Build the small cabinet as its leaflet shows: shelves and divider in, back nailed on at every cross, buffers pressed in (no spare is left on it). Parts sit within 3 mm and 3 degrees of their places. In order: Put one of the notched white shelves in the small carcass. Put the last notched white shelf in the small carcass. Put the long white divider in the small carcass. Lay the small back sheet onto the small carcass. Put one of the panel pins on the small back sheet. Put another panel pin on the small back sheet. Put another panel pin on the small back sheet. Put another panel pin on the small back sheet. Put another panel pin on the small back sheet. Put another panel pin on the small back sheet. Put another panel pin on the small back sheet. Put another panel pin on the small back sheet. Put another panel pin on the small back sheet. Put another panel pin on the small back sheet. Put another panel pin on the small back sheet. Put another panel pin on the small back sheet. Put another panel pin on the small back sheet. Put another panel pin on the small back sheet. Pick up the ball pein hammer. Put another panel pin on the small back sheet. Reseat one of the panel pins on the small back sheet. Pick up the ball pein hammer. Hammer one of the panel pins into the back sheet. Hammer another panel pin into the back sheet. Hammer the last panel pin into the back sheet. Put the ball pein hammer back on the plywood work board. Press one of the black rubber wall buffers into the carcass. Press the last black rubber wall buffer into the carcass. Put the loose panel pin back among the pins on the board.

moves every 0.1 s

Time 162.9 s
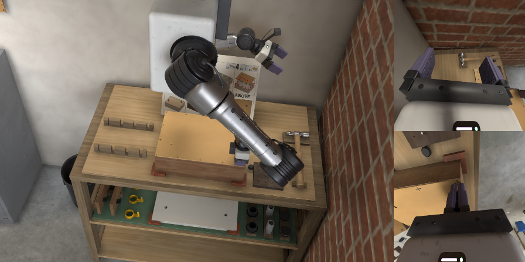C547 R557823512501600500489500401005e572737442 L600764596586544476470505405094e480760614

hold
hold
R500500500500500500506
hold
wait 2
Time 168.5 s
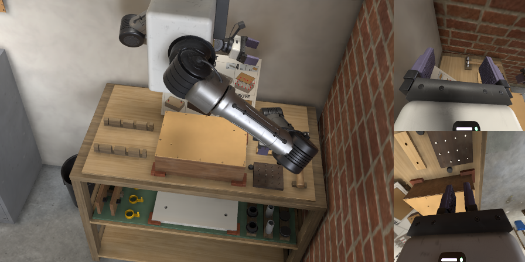C547 R578809518501600500490500401020e580725446 L573758605597522492490508401094e447739607

R512500499 B488500500
R513500499 B486500500
R515500499 B485500500
R516500499 B484499500
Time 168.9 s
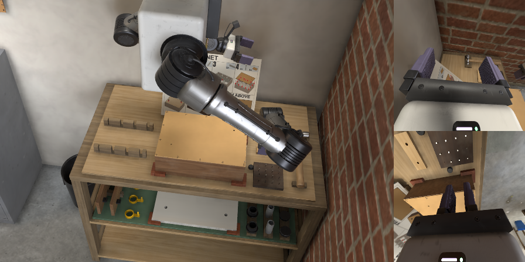C547 R578809518501600500489500401020e575724447 L567758605597522492490508401094e442739608

R515500498 B484499500
R515500497 L500500499 B485500500
R515500499 B486500500
R514500500 B487500500
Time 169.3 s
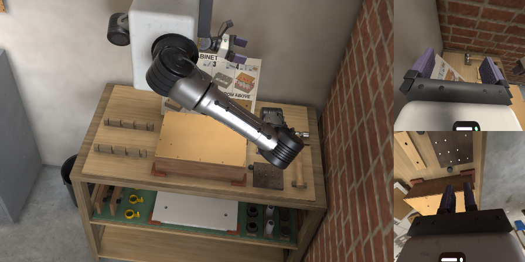C547 R578809518501600500490500401020e570723448 L561758606597522492490508401094e436739608

R512500498 B489500500
R509500499 B491500500
R506499500 B494500500
R503500499
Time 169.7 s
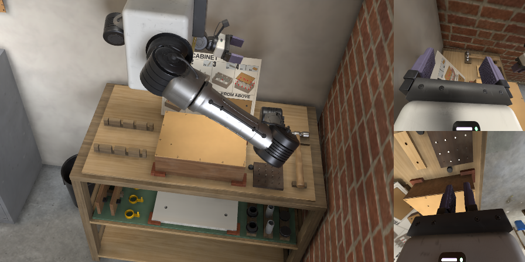C547 R577809518501600500489500401020e566722448 L558758606597522492490508401094e432739609

hold
B500500501
R500500499500501500500
R498500499 B500500502
